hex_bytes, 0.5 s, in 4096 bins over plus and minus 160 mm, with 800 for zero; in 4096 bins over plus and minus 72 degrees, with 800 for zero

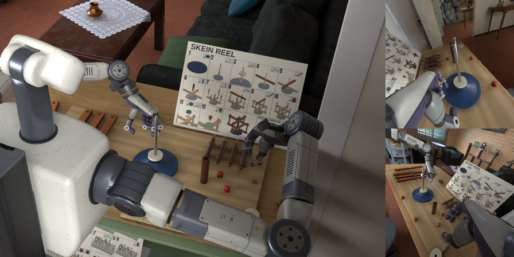R 219 997 1091, -33 94 -8, -25 0 97, 30, tips 14 24 125, 24 69 126, 7 69 125, -10 40 66, -22 39 59. L -101 1120 1305, -7 91 -40, -99 -1 16, 32, tips 15 -14 109, 16 -80 110, 7 -44 74, -10 -41 65, -22 -39 60. Base. Camera 1928, 4 64 77, 100 -6 0

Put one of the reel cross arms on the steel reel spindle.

800800800800800800AF78008008008008008008008008008008008008008008005DED87723844783797A8A80080080080080080080080080080080C809800800800800800800
